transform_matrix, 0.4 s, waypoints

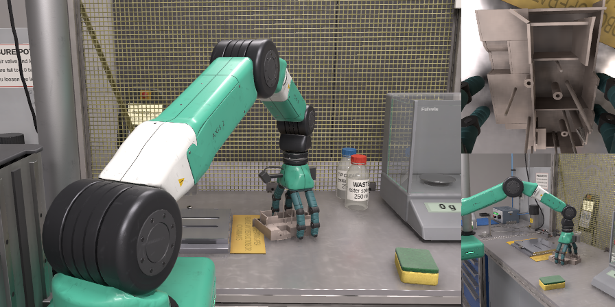R 326 569 19, 0 0 -100, -38 93 0, 109, tips 18 -62 147, 18 63 147, -18 63 147, -18 -63 147. Camera 207 -488 415, -3 98 -21, 100 3 -1
matrix: -0.925 -0.379 0.003 0.326 -0.379 0.925 0.001 0.569 -0.003 -0.001 -1.000 0.019; gripper: 0.109; thumb: 0.018 -0.062 0.147; index: 0.018 0.063 0.147; middle: -0.018 0.063 0.147; ring: -0.018 -0.063 0.147

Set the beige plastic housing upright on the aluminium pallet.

gripper: 0.091; thumb: 0.018 -0.053 0.146; index: 0.018 0.051 0.147; middle: -0.018 0.052 0.147; ring: -0.018 -0.053 0.147
